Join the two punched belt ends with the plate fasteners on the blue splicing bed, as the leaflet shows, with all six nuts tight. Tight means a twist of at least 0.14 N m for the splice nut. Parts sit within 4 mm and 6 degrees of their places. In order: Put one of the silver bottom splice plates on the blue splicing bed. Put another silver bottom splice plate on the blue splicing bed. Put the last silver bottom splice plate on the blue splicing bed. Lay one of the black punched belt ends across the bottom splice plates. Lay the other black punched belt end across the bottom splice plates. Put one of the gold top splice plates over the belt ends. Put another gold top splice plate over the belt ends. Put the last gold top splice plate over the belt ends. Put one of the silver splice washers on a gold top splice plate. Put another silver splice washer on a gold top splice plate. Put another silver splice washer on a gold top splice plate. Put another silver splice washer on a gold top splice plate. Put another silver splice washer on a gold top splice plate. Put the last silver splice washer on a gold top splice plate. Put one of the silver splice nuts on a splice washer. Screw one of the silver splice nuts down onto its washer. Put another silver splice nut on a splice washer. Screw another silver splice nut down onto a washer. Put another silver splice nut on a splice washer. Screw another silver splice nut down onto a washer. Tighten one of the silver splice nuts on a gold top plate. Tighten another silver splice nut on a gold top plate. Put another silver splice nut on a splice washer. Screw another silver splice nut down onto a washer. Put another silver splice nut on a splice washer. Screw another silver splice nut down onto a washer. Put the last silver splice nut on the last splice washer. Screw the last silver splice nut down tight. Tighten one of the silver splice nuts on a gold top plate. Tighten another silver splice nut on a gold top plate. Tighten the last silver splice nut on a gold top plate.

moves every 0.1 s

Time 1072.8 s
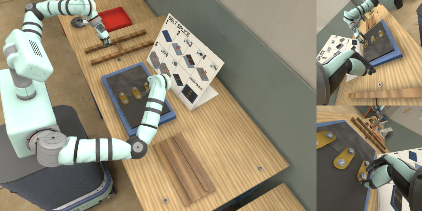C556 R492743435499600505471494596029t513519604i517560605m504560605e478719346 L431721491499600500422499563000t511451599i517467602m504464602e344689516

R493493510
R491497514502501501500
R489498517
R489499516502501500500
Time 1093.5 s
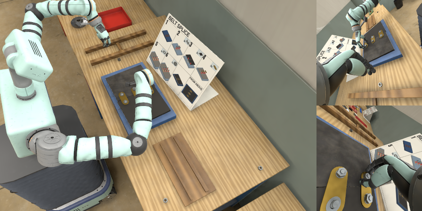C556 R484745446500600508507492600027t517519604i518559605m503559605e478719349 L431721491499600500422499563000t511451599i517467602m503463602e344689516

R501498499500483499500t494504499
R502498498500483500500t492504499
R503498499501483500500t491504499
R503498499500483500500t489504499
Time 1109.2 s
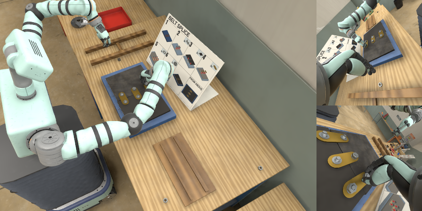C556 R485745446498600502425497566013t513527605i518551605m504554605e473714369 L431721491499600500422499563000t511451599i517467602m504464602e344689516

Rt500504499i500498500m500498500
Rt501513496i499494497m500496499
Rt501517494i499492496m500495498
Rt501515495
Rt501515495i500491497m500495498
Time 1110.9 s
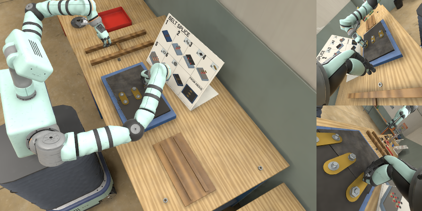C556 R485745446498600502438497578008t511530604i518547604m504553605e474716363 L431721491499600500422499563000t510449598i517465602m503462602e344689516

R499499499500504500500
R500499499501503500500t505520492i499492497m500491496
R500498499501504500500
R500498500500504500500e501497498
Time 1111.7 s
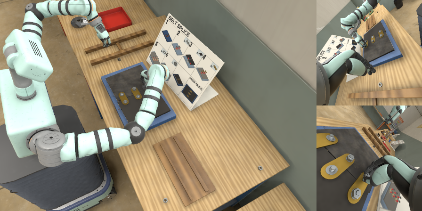C556 R485745446499600503447497585008t511529604i518547604m504554605e476716360 L431721491499600500422499563000t511451599i517467602m504463602e344689516

R500498499500504500500
R500498499500504500500t506520492
R500498499501504500500
R500498499501504500500
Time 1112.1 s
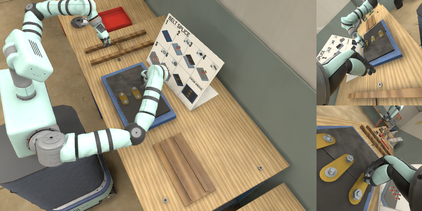C556 R485745446499600503452497588009t511529604i518547604m504554605e476717358 L431721491499600500422499563000t511451599i517467602m504463602e344689516

R500498500500504500500
R500498500500504500500
R500499499500504500500t507521492
R500499499500504500500
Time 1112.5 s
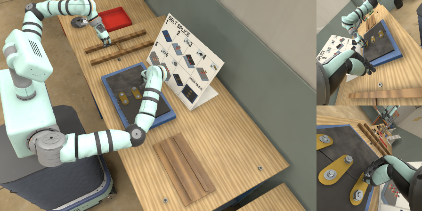C556 R485745446499600503457497590008t511529604i518547604m504554605e476717357 L431721490499600500422499563000t510448597i519463604m502461602e344689516

R500498500500503500500
R501498500500503500500t503517493i499492497m500488495
R501498499501504500500t499517492i499491496m500492497
R501499498501504500500
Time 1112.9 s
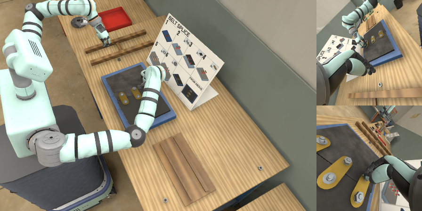C556 R484745446499600503461497592000t520540601i518544603m503552605e476717356 L431721491499600500422499563000t512451599i517467602m504463603e344689516

R502499498500504500500t496511495m500493498
R502499498500504500500
R502499498500504500500
R502499498500504499500i499491496m500492497
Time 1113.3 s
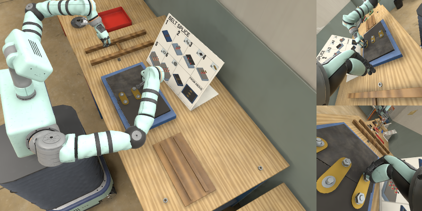C556 R484745446498600503466496594000t520541601i518545604m503552605e477717355 L431721491499600500422499563000t512451599i517467602m504463602e344689516

R502499497500504499500
R503498497500503500500t496510495
R503498497500503500500m501492497
R503499497500504500500
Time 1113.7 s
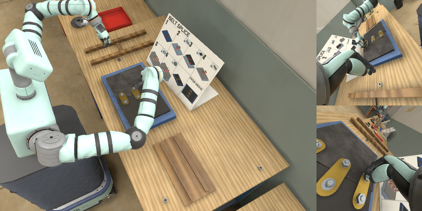C556 R484745446499600503470497595000t520541601i518545604m503552605e477717354 L431721491499600500422499563000t512451599i517467602m504463602e344689516

R503499497500504500500
R503499498500504500500
R503499498500504499500
R503499498500504499500
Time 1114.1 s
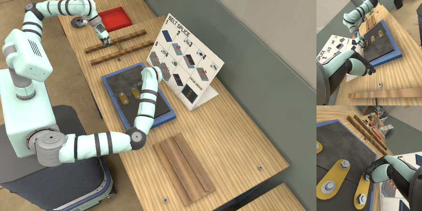C556 R484745447499600503476496597000t520541601i518545604m504552606e477717353 L431721491499600500422499563000t512451599i517467602m504463602e344689516

hold
R503499497
R503499497500501500500
hold
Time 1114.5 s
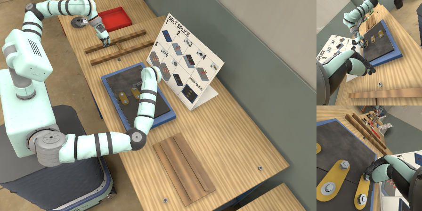C556 R484745447499600503478496597000t520541601i518545604m504552606e477717353 L431721491499600500422499563000t512451599i517467602m504463602e344689516

hold
R503497497t496508497i499492497m500492497
R502495497t494498500i499500499m500497498
R502493497t493484503i500509501m500504499
R502492497t493479503i501513501m500506499
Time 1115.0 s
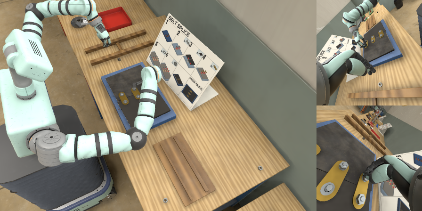C556 R484743447499600503478496597000t519540601i518547604m504553605e477716353 L431721491499600500422499563000t512451599i517467602m504463602e344689516

Rt493477504i500511501m500507500
Rt497487502m500504501
Rt499495500
Rt500499500
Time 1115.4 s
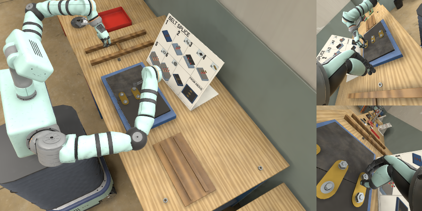C556 R485743446499600503478497598027t512519604i518558605m504559606e478716353 L431721491499600500422499563000t512451599i517467602m504463602e344689516

Rt500501500
R500498498
hold
hold
R500495498500496500500
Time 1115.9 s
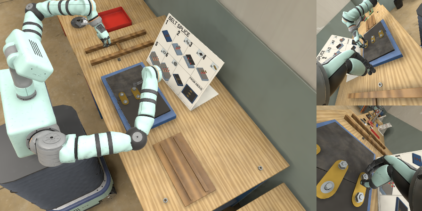C556 R485743446499600503478497598026t512520605i518558605m504559606e478715353 L431721491499600500422499563000t512451599i517467602m504463602e344689516

R500493497500491500500
R502494494500487500500
R504496490500485500500
R505497488500483500500
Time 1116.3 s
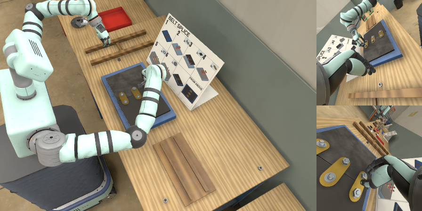C556 R486741444499600503461497592026t512520605i518558605m504559606e477715355 L431721491499600500422499563000t512451599i517467602m504463602e344689516

R506498488500482500500
R506499487500483500500
R506499487500483500500
R505498487500483500500
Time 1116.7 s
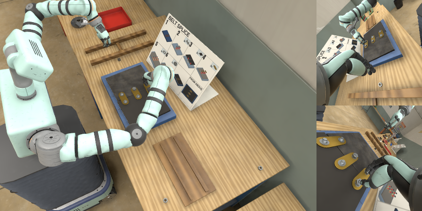C556 R489741439498600503440496580026t512520605i518558605m504559606e477714357 L431721491499600500422499563000t512451599i517467602m504463602e344689516

R505499487500484500500
R504503489499486500500
R502506492499490500500
R501507496500494499500
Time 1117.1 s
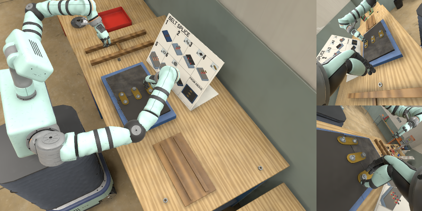C556 R491742435497600502423496563026t512520605i518558605m504559606e476713360 L431721491499600500422499563000t512451599i517467602m504463602e344689516

R499506498
R499502498
hold
hold
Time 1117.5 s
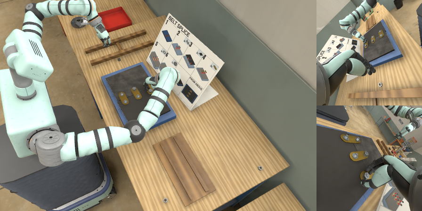C556 R491744435498600502421497562026t512520605i518558605m504559606e476714360 L431721491499600500422499563000t512451599i517467602m504463602e344689516

hold
hold
R498500499
R496501499
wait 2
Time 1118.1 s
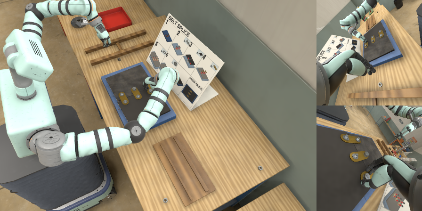C556 R491745435498600502421497562026t512520605i518558605m504559606e476715360 L431721491499600500422499563000t511451599i517467602m504463602e344689516

hold
Rt500505500i500496501m500494500
hold
Rt500505500i500495500m500494500
Rt500505500i500493500m500494500
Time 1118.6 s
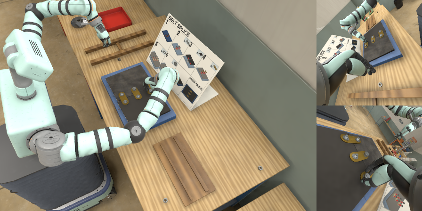C556 R491745435498600502421497562017t513524605i518554606m504553606e476715360 L431721491499600500422499563000t511451599i517467602m504464602e344689516

Rt500502500i500493500m500494500
Rt500500499i500494500m500499500
Rt500499500i500493500m500500499
Rt500502500m500497499
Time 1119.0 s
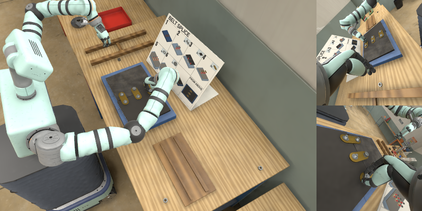C556 R490745435498600502421497562013t512525605i518547607m504552606e476715360 L431721491499600500422499563000t510450598i517466602m503463602e344689516

Rt501510498i499493497m500494498
Rt502518494i499489494m500491497
Rt503523491i498486492m500489496
Rt502518493i499489494m500491496
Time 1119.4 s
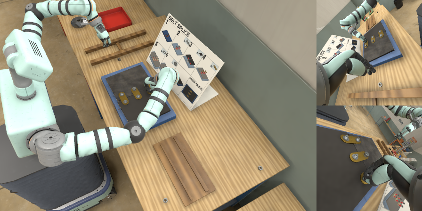C556 R490745435498600502421497562002t514532603i518543604m503550606e476715360 L431721491499600500422499563000t511450599i517467602m503463602e344689516

Rt501518493i499488495m501490496
R501499499500502500500
R500499500500504500500i497492496
R500499499500506500500i495495497
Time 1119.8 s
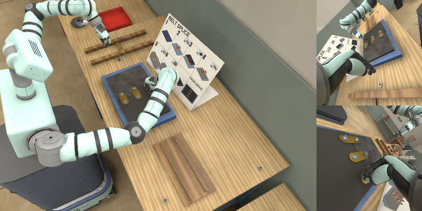C556 R491744434498600502424497565000t515534603i518538603m504551607e476715359 L431721490499600500422499563000t511451599i517467602m504463602e344689516

R499500499500507500500t500515493
R500500501500506500500i499493496
R501500502500505500500
R501500502500504500500
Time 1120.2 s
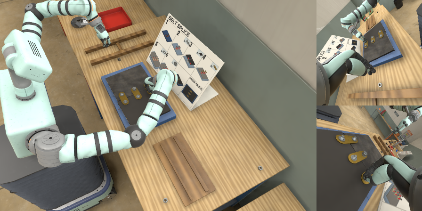C556 R490744434498600502430497571000t513534603i517537602m504552607e477716356 L431721490499600500422499563000t511451599i517467602m504464602e344689516

R501500501500504500500
R501500501500504500500
R501500501501503500500i499495497
R501500501501503500500
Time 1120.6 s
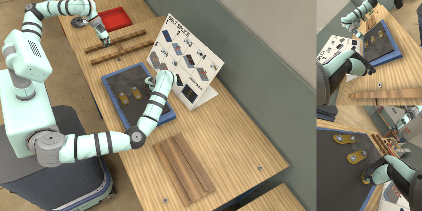C556 R490744434498600502433497574000t512534603i517537602m504552607e477716355 L431721490499600500422499563000t511451599i517467602m504463602e344689516

R501500501500504500500
R501500502500504500500i500496498
R501500502500504500500
R501500502500504500500
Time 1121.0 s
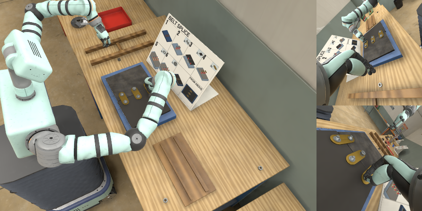C556 R490744434498600502438497578000t511534602i516535601m504552607e477717353 L431721490499600500422499563000t511451599i517467602m504463602e344689516

R501500502500503500500
R501500502500503500500
R501500502500504500500
R501500502501504500500
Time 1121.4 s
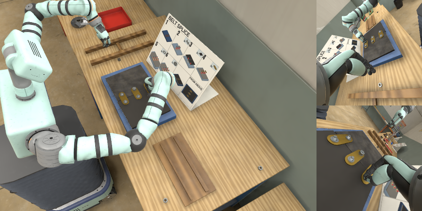C556 R490744434498600502442497581000t511534602i516535601m504551607e477717352 L431721490499600500422499563000t511451599i517467602m504464602e344689516

R501500501501503500500
R501500501500503500500
R501500501500504500500
R501500501500504500500
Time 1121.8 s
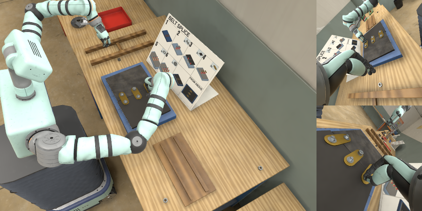C556 R490744434498600503446497584000t511534602i516535601m505552607e478718351 L431721490499600500422499563000t511451599i517467602m504464602e344689516

R501500502500504500500
R501500501500504500500
R501500501500504499500
R501501501500504499500
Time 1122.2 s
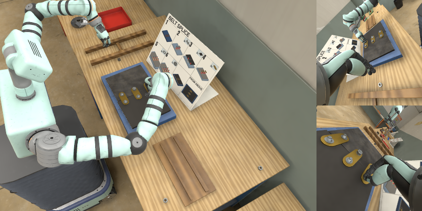C556 R490744434499600502451497587000t511534602i516535601m505552607e478718350 L431721490499600500422499563000t511451599i517467602m504464602e344689516

R501501501501504500500
hold
R501501501500502500500
hold
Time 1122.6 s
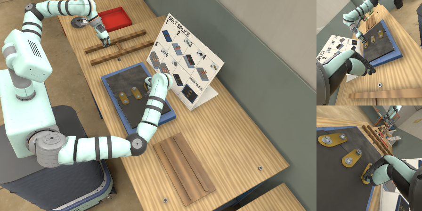C556 R490744434498600503453497588000t510534602i516535601m505552607e478718349 L431721490499600500422499563000t511451599i517467602m504464602e344689516

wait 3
Rt504513494i500498499m499489494
Rt503505498i500506502m499495496
Rt503492501i501516504m499503497
Rt502486503i501520505m500507499
Rt502487502i501522505m500506499
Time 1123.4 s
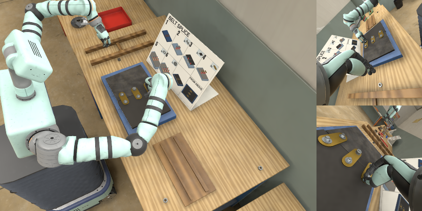C556 R490744434498600503454497589009t512526604i517538600m503557605e478718348 L431721490499600500422499563000t511451599i517467602m504464602e344689516

Ri502526506m500505500
Ri502531506m500501500
R499501502i502533506
Ri502531504
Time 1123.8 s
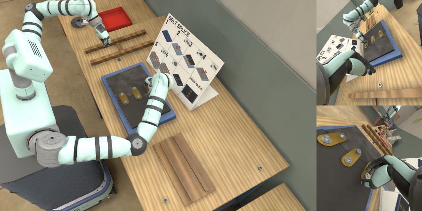C556 R490745435498600503454497589030t513521604i519567606m503559605e478718348 L431721491499600500422499563000t511451599i517467602m504464602e344689516

Ri500505501
Ri499490500
Ri499486500
hold
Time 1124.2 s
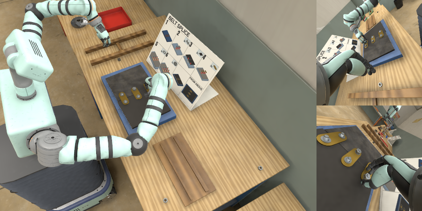C556 R490745435499600503454497589027t513520604i518561606m503558605e478718348 L431721491499600500422499563000t512451599i517467602m504464602e344689516

hold
Ri500498500
hold
hold
hold
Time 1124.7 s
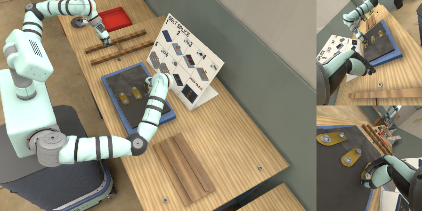C556 R490745435498600503454497589026t513520604i518559606m503558605e478718348 L431721491499600500422499563000t512451599i517467602m504464602e344689516

R499496499
R499493500500499500500
R500490500500496500500
R501488499500493500500
